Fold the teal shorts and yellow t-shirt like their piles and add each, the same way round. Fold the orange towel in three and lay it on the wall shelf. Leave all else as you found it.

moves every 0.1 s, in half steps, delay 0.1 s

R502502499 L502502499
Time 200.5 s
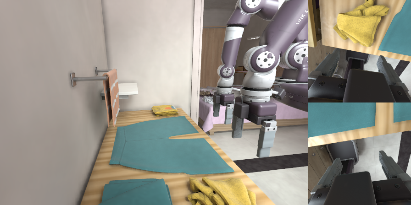C516 R578577439499600500485500599094e595452435 L562563354499600500485500599094e602450344

R495490503501502502500 L491492491500502509500
R485472510499506503500 L476478479499504521500
R481460515499510503500 L467468472499506528500
R481458515500510504500 L464464469500508530500
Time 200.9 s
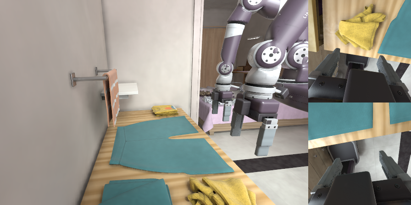C516 R575571441498600500489500599094e598449435 L558558350486599500488498599094e606446342

R479458516500510504500 L462464470501508531500
R476458515502510504500 L462464470499506532500
R476458515502510504500 L464464469498506530500
R477458516499510503500 L464464469500506530500
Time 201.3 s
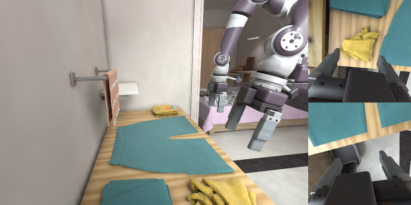C516 R569560445494600501498499600094e604443435 L548549343461592501495497600094e612442337

R477458516499510503500 L462462470501506531500
R478458514500510504500 L462462470499506532500
R479458516500510504500 L464460469498506530500
R479458516500510504500 L465460468500506530500
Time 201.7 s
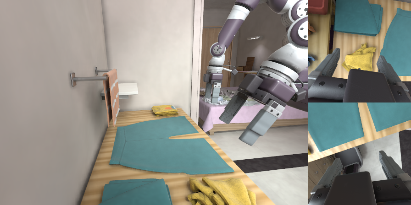C516 R565551448492600501505500600094e609438435 L541541338444583503500497600094e620443333

R477460516502510504500 L465460468500506530500
R476460515501510502500 L464460469501506531500
R476458515500510504500 L464460469499508532500
R477458516500510504500e509496500 L465460471498508530500e506504486
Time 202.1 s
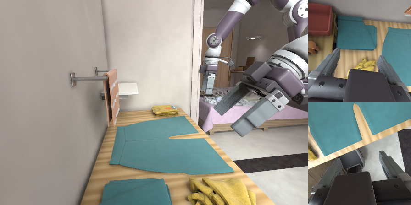C516 R560541451489599502513500599094e612435434 L533532331427568506506498600094e626446330

R477458516500510504500e512492498 L465458471501506531500e494500485
R479458516500510504500e511492499 L466460470501506531500e489500483
R483470511501508502500e506494499 L476472476499504523500e489502488
R493488504e502498499 L490490489
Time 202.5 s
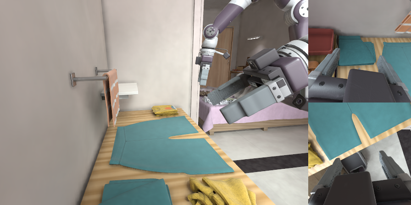C516 R555532454487599503520500598094e614434434 L526524325415551510511500599094e624446326

Re500500500
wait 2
L502502499
R502504499
R503506501 L504504498
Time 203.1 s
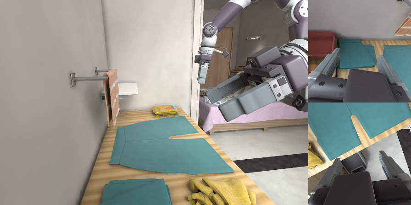C516 R555532455487599503520500598094e614434434 L526523325414550510511500599094e624446326

hold
hold
hold
B504500494
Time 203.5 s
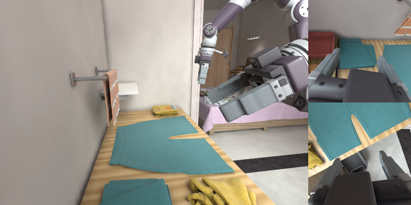C516 R555532455487599503520500598094e614434434 L526523325414550510511500599094e624446326

B514498480
R497504499 B525496463
L492506502500500500500 B535495450
B540494443
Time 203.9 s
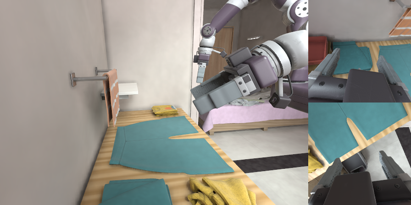C516 R553532465487599504530500596094e610434439 L512523339415550518521500598094e609446331

B540494442
B535495449
B526497462
B513498480
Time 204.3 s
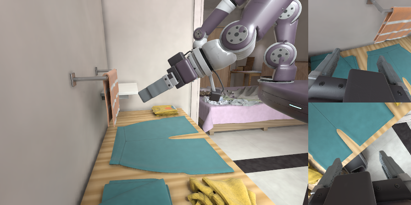C516 R551533482488599506544500590094e604434446 L490524364419550531536500593094e587446340

hold
hold
hold
hold
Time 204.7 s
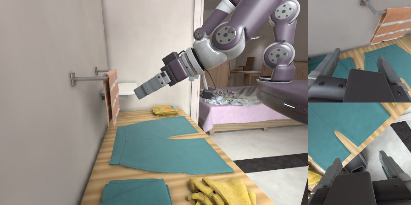C516 R553532482488599506545500590094e604434447 L491523364419550532537500593094e586446340

hold
hold
hold
R504520473499492498466 L503516519497502495466
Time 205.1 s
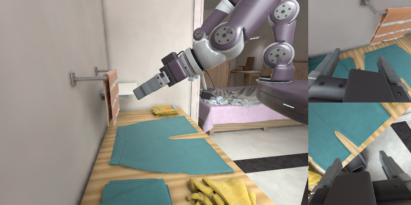C516 R552532482488599506545500590094e604434447 L491523365419550532537500593094e586446340

R505540445500484496500 L502534539494502489500
R505548436500480496500 L502540546494502489500
R508546437497480495500 L503538546496504488500
R508546437497480495500 L505538545496504488500
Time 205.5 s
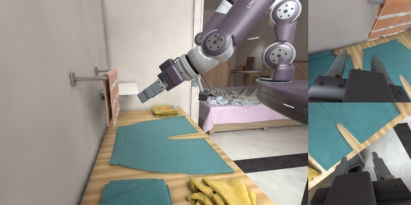C516 R553542468491600504530499595060e602435444 L491532375425559531539500592060e582449345

R507548435497480495500 L505538545494504489500
R506546438498480496500 L505538545494504488500
R508546437498480496500 L505536545495504487500
R508548437497480495500 L505536545496504488500
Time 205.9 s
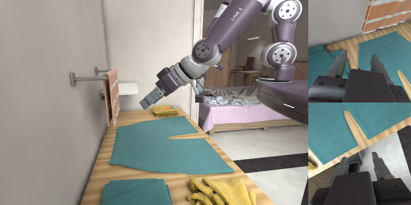C516 R555551456494600503517498598060e596438441 L492539384431566530541501591060e578452350

R508548437497480495500 L504538543496504488500
R508546437498480496500 L503538546494504489500
R505546436498482496500 L503538546494502489500
R508548437495482496500 L505538545496502488500
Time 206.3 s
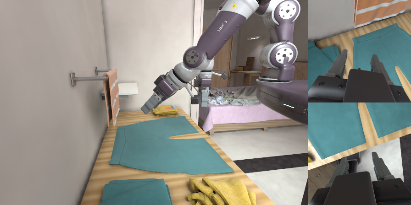C516 R556561442498600502503498600060e589443436 L492547394438573529543501590060e574459356

R508548437495480496500 L503538541496504488500
R508548437499486498500 L491552530495502491500
R509550439500494500500 L478568518496500493500
R511550438498496501500 L473576509497500495500
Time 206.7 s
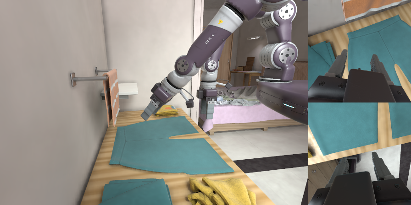C516 R557571429500600501493499600060e582450429 L489558400444578527544500590060e568467362

R511552438498496501500 L472574508497500495500
R509552439498496501500 L472574508497498495500
R511550438498496501500 L471574509497498495500
R511550438498496501500 L470572507497500495500
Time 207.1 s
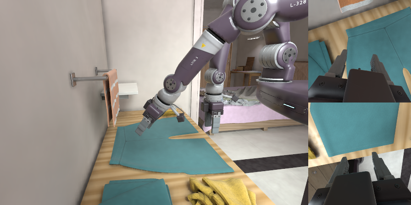C516 R559582415500600501490499599060e577458419 L483574403448582525543500590060e559481366

R511552438498496501500 L471574506497500495500
R509552439498496501500 L471574506497498495500
R509550439498496501500 L470572507497498495500
R511552438 L469574509497500495500
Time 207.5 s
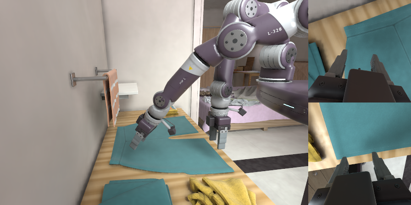C516 R561593402500600501486499599060e574468407 L476590405453585522543500590060e552498369

R511548443498498501500 L472568508498500496500
R508530464e498522474 L484542504e499566498
R504512487498498501500 L496514500
hold
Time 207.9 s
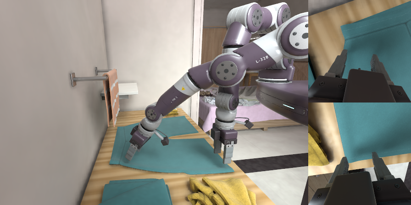C516 R563600394500600500485500599060e574474400 L472600406454586521543500590060e551512369

L500498500500500500500
hold
hold
R502504499 L502504499
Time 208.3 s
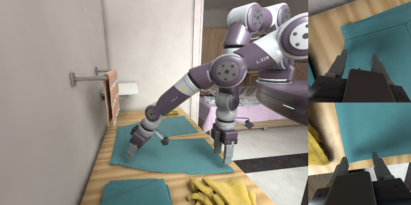C516 R563599394500600500485500599060e574474400 L472599406455587521543500590060e550512369

R500514500 L498514501
R500526500 L492522502
R500532500 L490526503500498500500
R501532502 L493526504
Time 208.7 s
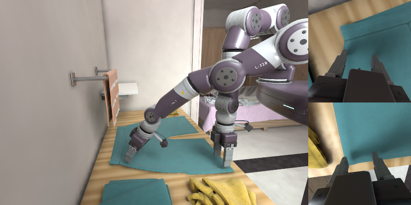C516 R562604394500600500485500599060e572479400 L470603406455587521542500591060e550517369

R501522502 L496520502
R503510501 L500512500
R502504499 L500506500
R502506499 L503506501
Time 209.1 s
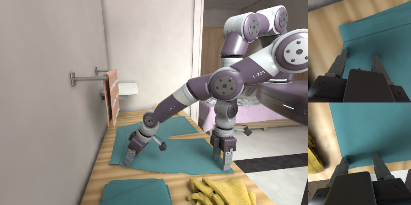C516 R563607394500600500485500599060e572481399 L469606406455587521542500591060e550522369

R500506500 L503508501
R500506500 L502508499
R502506499 L502508499
R502508499
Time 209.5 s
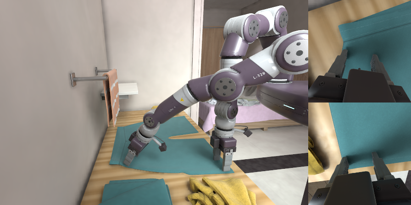C516 R562608394500600500485500599060e571482399 L469607406454586521542500591060e550522369

hold
R500506500
R500508500
R500508500
